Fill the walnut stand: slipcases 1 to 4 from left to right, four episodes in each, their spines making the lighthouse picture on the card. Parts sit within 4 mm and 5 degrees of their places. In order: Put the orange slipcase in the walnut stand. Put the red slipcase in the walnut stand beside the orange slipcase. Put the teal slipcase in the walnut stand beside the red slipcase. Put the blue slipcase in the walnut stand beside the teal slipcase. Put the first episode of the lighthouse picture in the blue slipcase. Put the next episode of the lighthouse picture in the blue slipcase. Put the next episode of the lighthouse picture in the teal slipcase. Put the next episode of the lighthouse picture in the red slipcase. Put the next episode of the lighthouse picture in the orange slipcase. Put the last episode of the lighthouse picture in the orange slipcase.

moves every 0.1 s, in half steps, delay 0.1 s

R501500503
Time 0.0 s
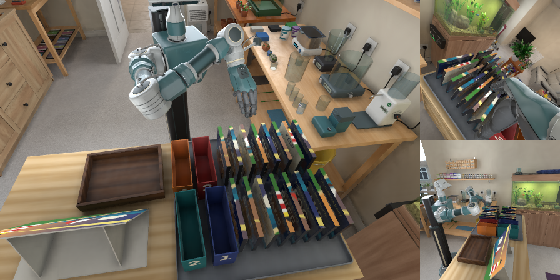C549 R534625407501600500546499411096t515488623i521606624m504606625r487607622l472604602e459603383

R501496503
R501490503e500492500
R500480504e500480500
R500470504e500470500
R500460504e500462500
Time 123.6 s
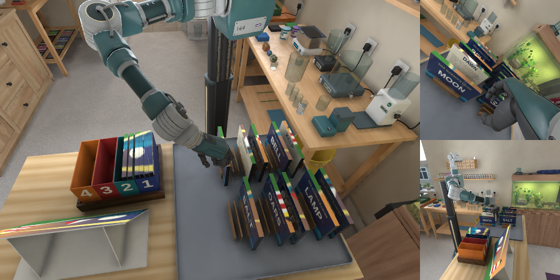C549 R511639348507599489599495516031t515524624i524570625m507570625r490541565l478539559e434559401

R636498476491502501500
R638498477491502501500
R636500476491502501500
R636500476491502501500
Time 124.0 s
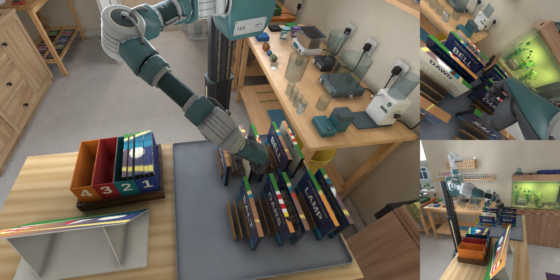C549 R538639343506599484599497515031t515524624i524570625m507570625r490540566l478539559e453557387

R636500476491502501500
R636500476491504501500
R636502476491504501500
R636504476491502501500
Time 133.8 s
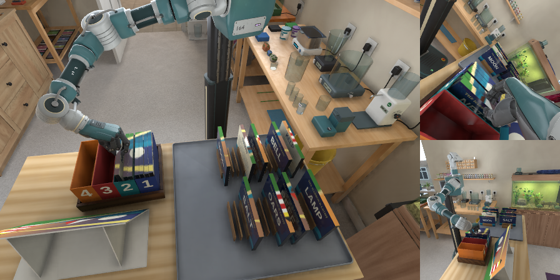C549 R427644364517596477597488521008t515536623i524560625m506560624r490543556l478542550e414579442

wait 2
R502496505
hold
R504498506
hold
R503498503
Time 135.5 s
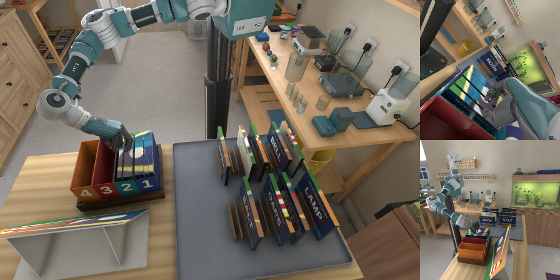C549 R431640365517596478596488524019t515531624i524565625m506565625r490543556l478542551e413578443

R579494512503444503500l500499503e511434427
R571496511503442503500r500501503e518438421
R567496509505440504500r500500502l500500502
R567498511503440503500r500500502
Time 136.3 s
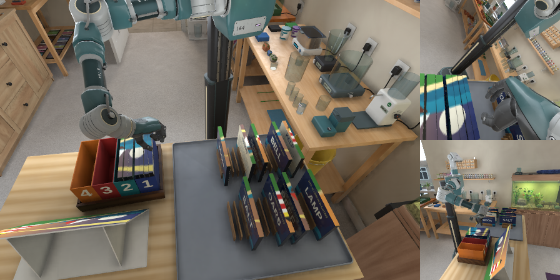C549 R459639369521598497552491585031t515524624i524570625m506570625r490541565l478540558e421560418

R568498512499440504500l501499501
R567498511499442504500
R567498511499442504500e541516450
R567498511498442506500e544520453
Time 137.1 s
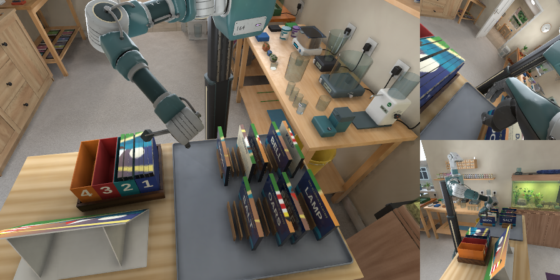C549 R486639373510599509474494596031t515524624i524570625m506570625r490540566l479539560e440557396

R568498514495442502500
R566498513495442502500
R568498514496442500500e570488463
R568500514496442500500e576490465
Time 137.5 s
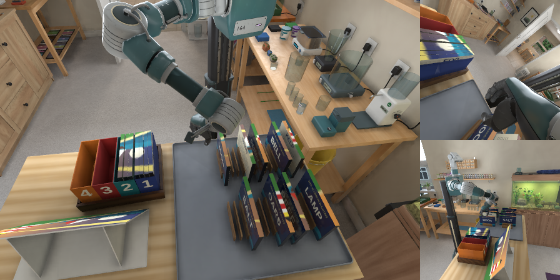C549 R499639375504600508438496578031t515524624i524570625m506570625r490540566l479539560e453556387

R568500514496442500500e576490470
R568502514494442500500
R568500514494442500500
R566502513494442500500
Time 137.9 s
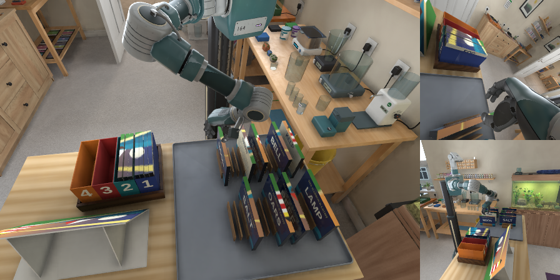C549 R513639377501600506412498547031t515524624i524570625m506570625r490540566l479539560e468554380

R566504513494440498500
R571508515494442498500
R581514517494444498500
R580522516496456499500
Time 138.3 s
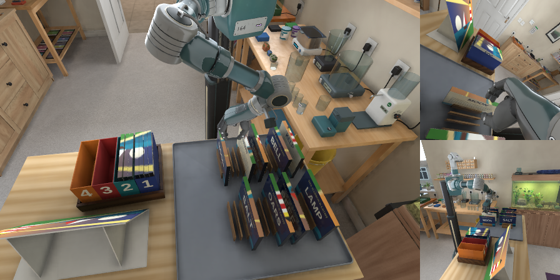C549 R526640379500600502400499508031t515524624i524570625m506570625r490540566l479539560e483553377

R563532514498476499500
R538530508498492499500
R515518506
hold
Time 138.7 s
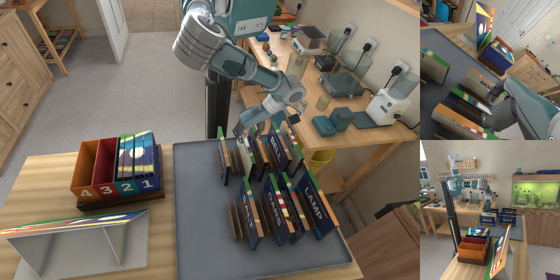C549 R539646381499600500401499487031t515524624i524570625m506570625r490540566l479539560e497557376

hold
R501498503
hold
hold
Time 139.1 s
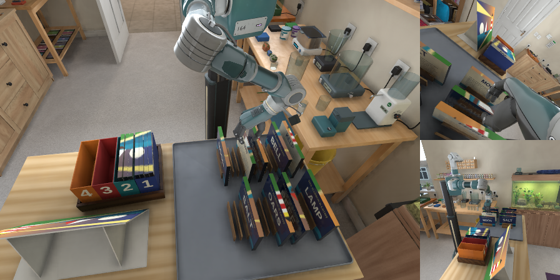C549 R539646381500600500401500487031t515524624i524570625m506570625r490540566l479539560e497557376

hold
R500500500
hold
hold
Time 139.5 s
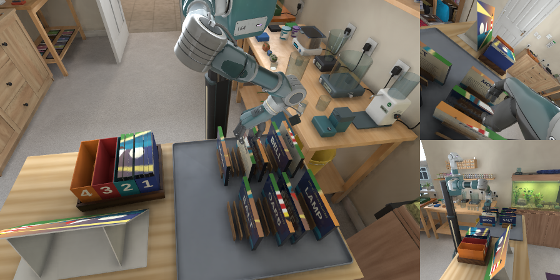C549 R539646380500600500401500487031t515524624i524570625m506570625r490540566l479539560e497557376

hold
R500520504t500504500i500495500m500495500
R502538507501498498500t500509500i500490500m500490500e511516500
R502534507t500510500i500489500m500489500e510516497
Rt500509501i500496500m500495500
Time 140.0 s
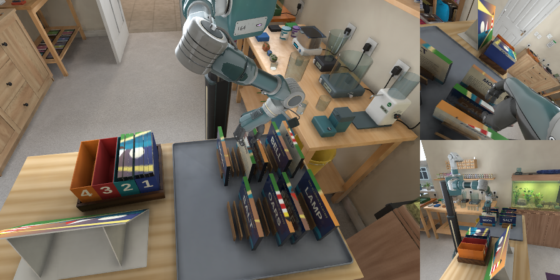C549 R539650381500600500401500487022t515528624i524565625m506565625r490540566l479539560e498559376

R501500503t500501501i500496500m500496500
Rt500501499i499498499m500498499
R501494503t501511495i498492497m500493496r500501498l500500498
R501486503t503522491i498490496m500490495r500500497l501500497
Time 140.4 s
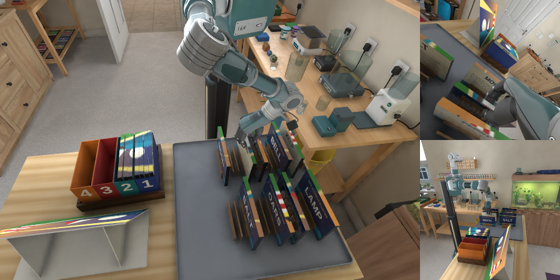C549 R539652381501600500401501486012t515532625i524559625m506559625r490540566l479539560e498560376

R501454503t503522491i498490497
R499418502t503523490i498489496m499490495r500500497l501501497
R494382500t503524490i498487496m499488495r500500497
R481368499r500500497l500500498
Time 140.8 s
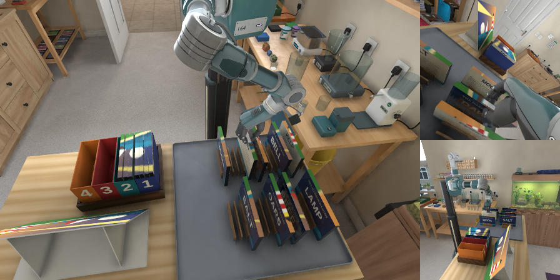C549 R539643381501600500401501486008t515535623i523558625m506558624r490540563l479539557e496555376

R458366497t502522491i498487495r500500497l500500498
R435378492501502503500t502521492i498488496m499489495l500500498e416414527
R408400488501504503500t502519493i498490496m499490495r500501497l500501498e399420538
R394424486501510503500t502517494i498491497m499491496l500501498e386446544
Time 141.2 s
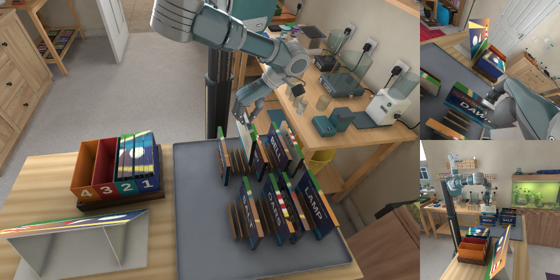C549 R531618380501600500401501486008t515535623i524558625m507558625r490540559l479540554e483539380

R399454490501530503500t501516494e396484536
R417476491501550503500t501515495i498492497m499492497r499501499l500501499e421504527
R436490492501564503500l500501499e441514520
R445496493499566502500t501514495i499492497r500501499e447516520
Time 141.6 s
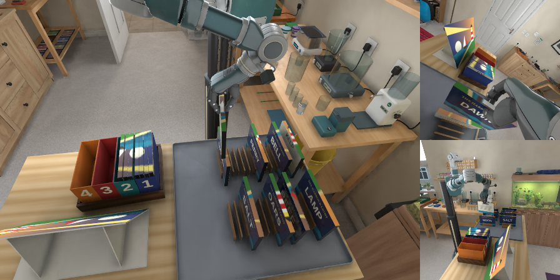C549 R511607377501600501400501505009t515534623i524558625m506558625r490541557l478541552e463533387

R446498496499568502500i499493497r500502499e446518522
R446498496500568500500e446520524
R444498495502566501500e445522526
R446500496502566501500t502517494i498492497m500492496e444528528
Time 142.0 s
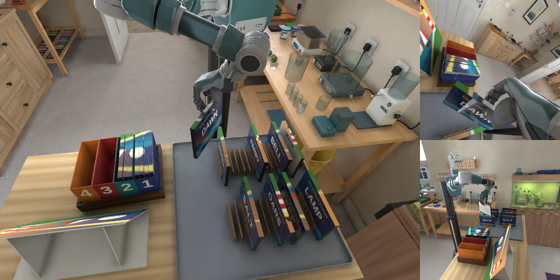C549 R500606375501600501413500550009t515534623i524558625m506558625r490543556l478542551e452536392

R446500496499566502500e443536529
R446502496499566502500e444532534
R446500496500566500500e447528537
R448500497500566500500e447526542
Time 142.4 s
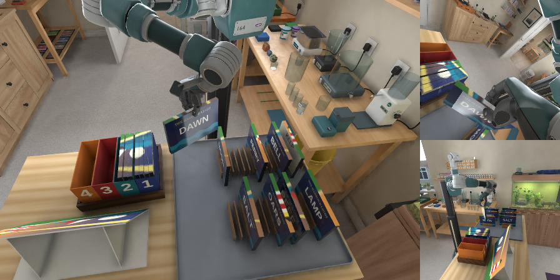C549 R489607374501600501444500583009t515534623i523558625m507558625r490543556l478542551e441542398

R448500497500566500500e448528544
R446500496500566500500
R446500496498566499500
R448500497498566499500t501518494i499491497m499491496
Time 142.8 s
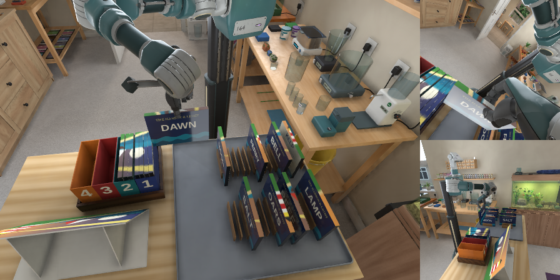C549 R478607372503600501487499599009t515534623i523558625m507558625r490543556l478542551e431547406

R448498497498566499500
R448498497500566500500
R446500496500566500500i499492497
R446500494498568499500t501517494
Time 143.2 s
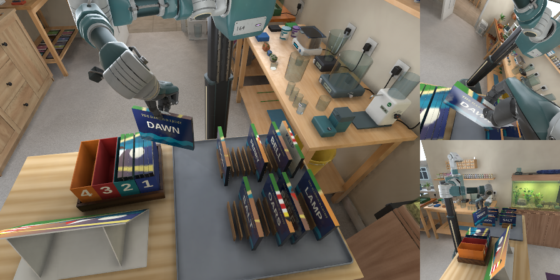C549 R467607371504600499533499594009t515534624i524558625m507558625r490543556l478542551e422555417

R448500497497568501500
R448500497497566501500t501515495i498493498m499492496
R448500497497566501500
R446498496498566499500
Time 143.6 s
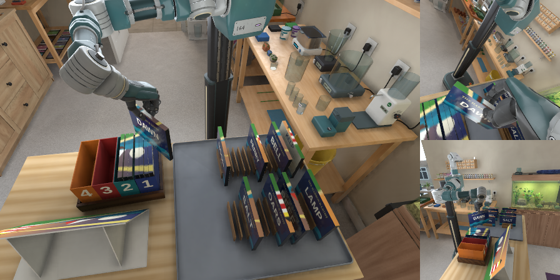C549 R456607370504600497572499569009t515534624i524558625m506558625r490543556l478542551e416564428

R441500496498566499500
R436500494497562501500
R434500493499544502500
R438498493499524502500
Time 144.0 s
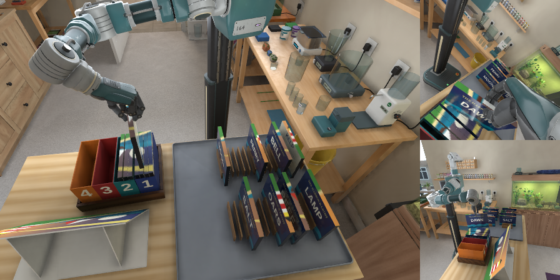C549 R443608368503600495595499530009t515534624i523558625m506558625r490543556l478542551e413571439

R463498496500508500500
R487498501
R501498503
hold
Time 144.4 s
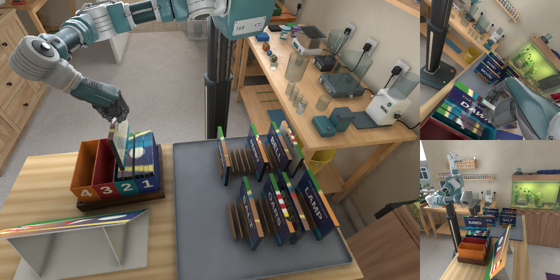C549 R434608367502600495598499519009t515534624i523558625m506558625r490543556l478542551e413572440

hold
B499497500
B498489500
B496479500
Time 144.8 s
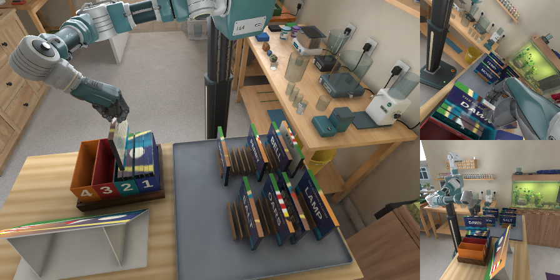C549 R434608367502600495598499519009t515534624i523558625m506558625r490543556l478542551e413572440

B494471500
B493468500
B494472500
B496482500
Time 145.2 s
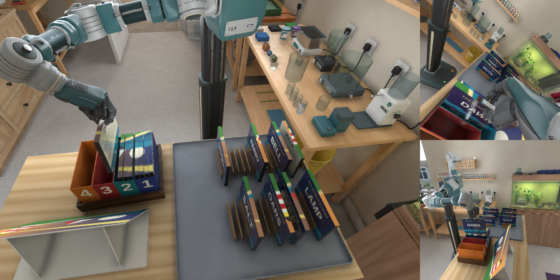C549 R424608364502600495598499519009t515534624i523558625m506558625r490543556l478542551e403572438

hold
hold
hold
hold
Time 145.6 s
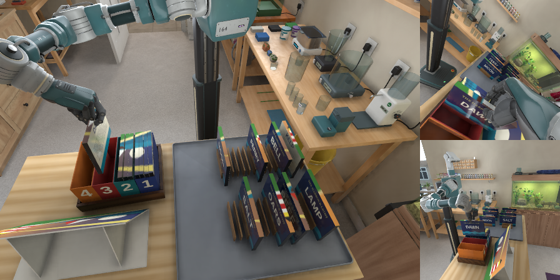C549 R420608364502600495598499520009t515534624i523558625m506558625r490543556l478542551e398572438

Rt500514495i499493497m500493496
hold
hold
Rt501516494i499493497m499491496
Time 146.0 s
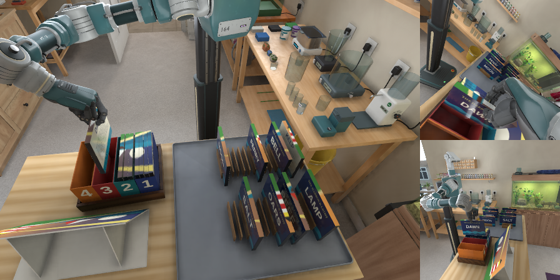C549 R420608364502600495598499520009t515534624i523558625m507558625r490543556l478542551e398572437

Rt502518494i499492497
Rt502519493i499491497m499490496
R501500503t502520493
R500516500503500499500t502519493
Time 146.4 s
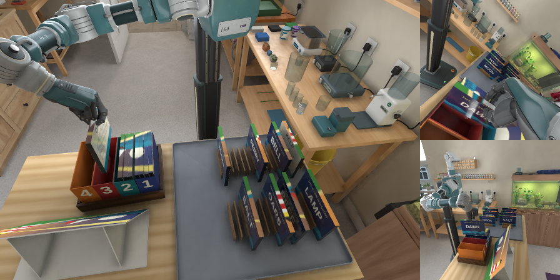C549 R420608364502600495598499520009t515534623i524558625m506558625r490543556l478542551e398572437

R497538497505502498500
R496550494505502498500t502517494i498492497
R498548495505502498500
R511532500t501516495i498493498m499491496
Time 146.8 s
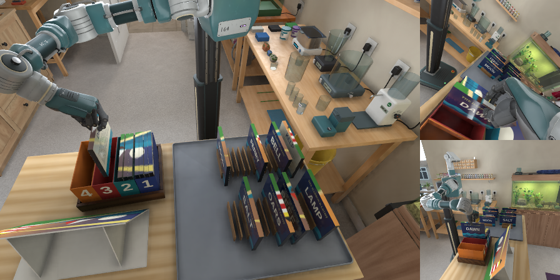C549 R419614363503600498598497519009t515534624i524558625m506558625r490543556l478542551e398571436

R526512506
R537500510
R536496512t501515495m500492496
R526498510498500499500t501514495e500510506
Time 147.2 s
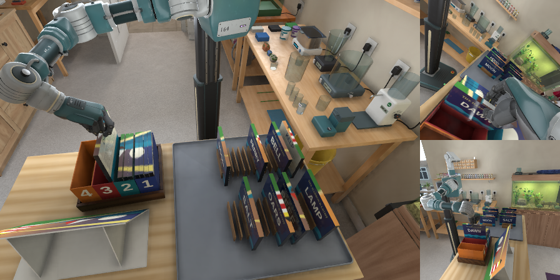C549 R423618363504600499598497518009t515534624i524558626m506558625r490543556l478542551e398570436

R512500509494500498500m500492497
R505500510493500497500t501513496i499494498
R504500512492500499500
R503508514
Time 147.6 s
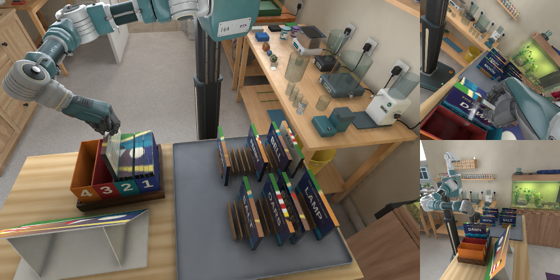C549 R426619364505600496598496518009t515534624i524558625m506558626r490543556l478542551e398572438

R502518511
R497536503503500499500t501513496m499493496
R497554492506500500500
R496566488508500501500
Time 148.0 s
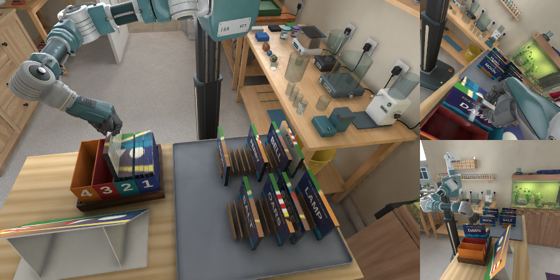C549 R426622366505600495598496518009t515534624i524558625m506558626r490543556l478542551e398573440

R499568491506500500500m500493497e507470460
R500566496e507468466
R502564501e508470464
R500552504e507478471
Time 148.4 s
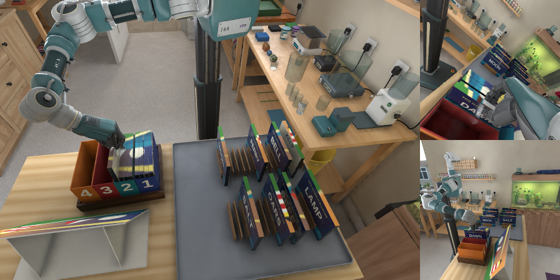C549 R426636363505600499598496518009t515534624i524558625m506558625r490543556l478542551e399568433

R500534504499502497500
R501514503
hold
hold
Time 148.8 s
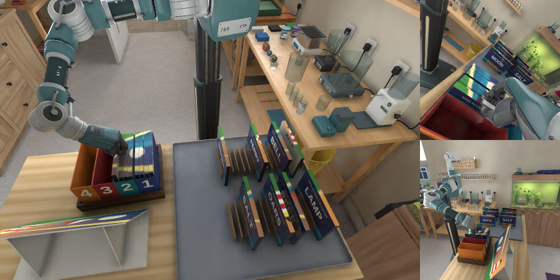C549 R425645363506600499598495517009t515534624i524558625m506558625r490543556l478542551e400565430

hold
hold
hold
R502498505
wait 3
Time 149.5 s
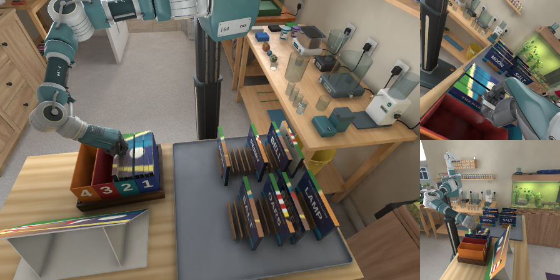C549 R426645363506600499598495517009t515534624i524558625m506558625r490543556l478542551e400565430

Rt501508498i500496499m500495498
Rt500501500i500499500m500499500
Rt500499500i500501500m500501500
R506492502t500499500i499502500m500502500
R515478500t500499500i500502500m500502500
R534468494t500498500i500503500m500503500
R572472485t500493500i500508500m500508500r500500503l501498502
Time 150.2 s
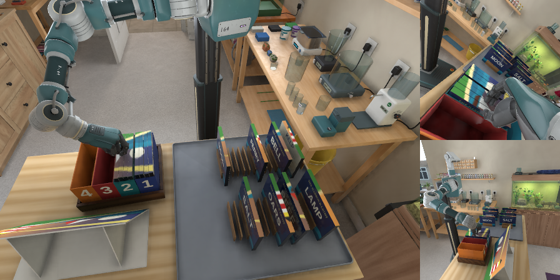C549 R426643363506600499598494517013t514532624i523560626m506560626r490543556l478542551e400565430

R611484475501500503500t500492500i500510500m500509500r500499504l501498506
R633492468r500496505l500499504
R638496466t501497500r500498505l500499503
R637498468500502500500r500501504l500500502
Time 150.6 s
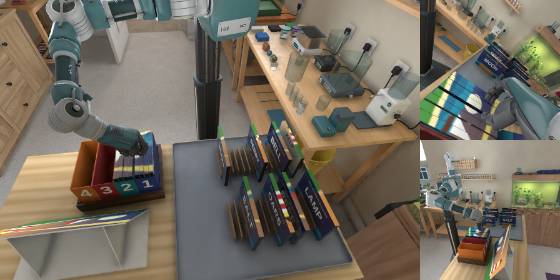C549 R445639358504600500598496518030t514524624i524569626m506569626r490541560l479540555e402563424

R636500470499502502500r500501503
R636498470r500500502l500500502
R637498468497502501500
R637498468r500499501l500500502
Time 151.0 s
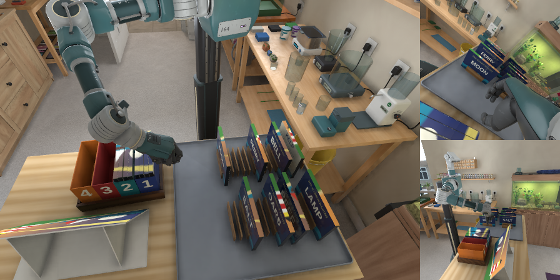C549 R472639351503600500599497517032t515523624i524571626m506570626r490541564l478539558e411560408

R637500468r500499501
R637500468499502502500r500500501l501500501
R637498468e598494425
R637498468e601494434
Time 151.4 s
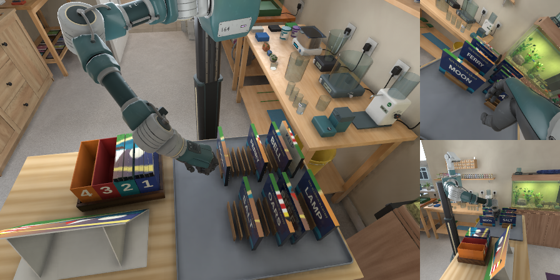C549 R500639344502600500599498516032t515523624i524571626m506570626r490540566l478539559e427558392

R635498467497502501500e609496440
R636500470
R637500468499502502500
R636502470
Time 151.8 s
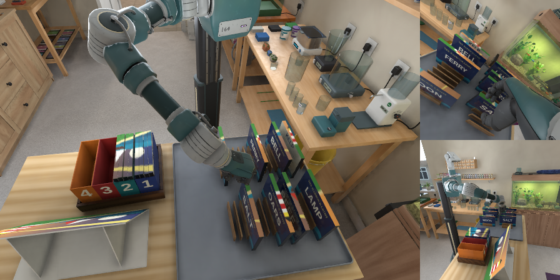C549 R527639336501600500599499515032t515523624i524571626m506570626r490540566l479539560e449557379

R635502467497502501500
R632510470497502501500
R625516472
R598526480
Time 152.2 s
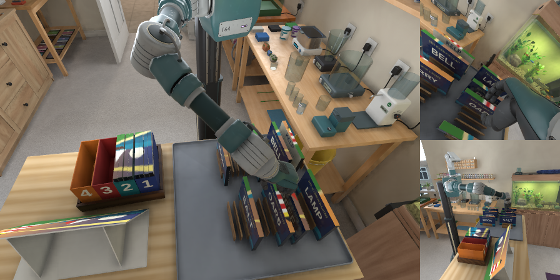C549 R554640329500600500599500514032t515523624i524571626m506570626r490540566l479539560e475561373

R563530486
R528522494
hold
hold
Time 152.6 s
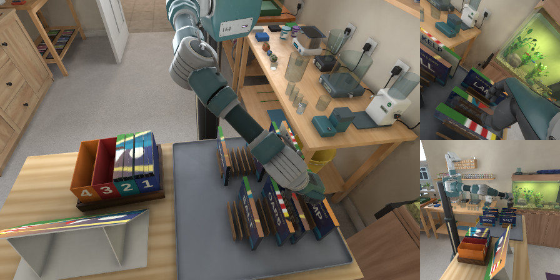C549 R569646326500600501599500514032t515523624i524571626m506570626r490540566l479539560e493569375

hold
hold
hold
R500520504t500503500i500496499m500496499
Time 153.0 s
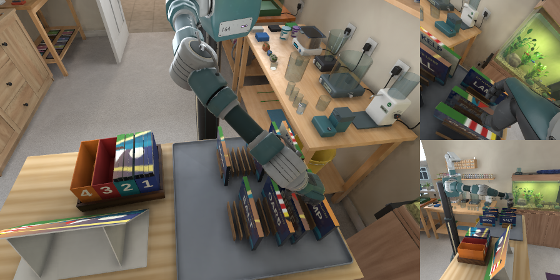C549 R569645325500600500599500513032t515523624i524571626m506570626r490540566l479539560e492569375

R499538504t500508500i500490499m500491499
R499534504t500512500i500487500m500488500
Rt500506500i500495500m500499500
Rt500507498i499498499m500497499r500500499l500500499
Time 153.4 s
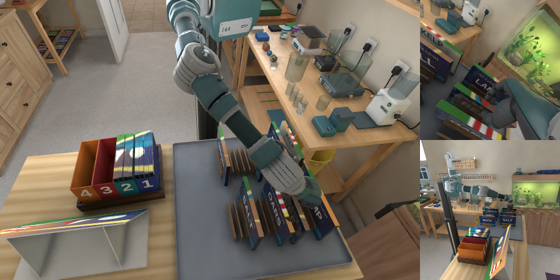C549 R569651325500600500599500513017t515530624i524562625m506562625r490540566l479539560e494573375

Rt501516494i498493497m500492496r500500497l500500497
R500494504t503525490i498488495m499486494
R500484504t503524490i498487495m499487494r500500497l501500497
R501454503r500500497l501501498
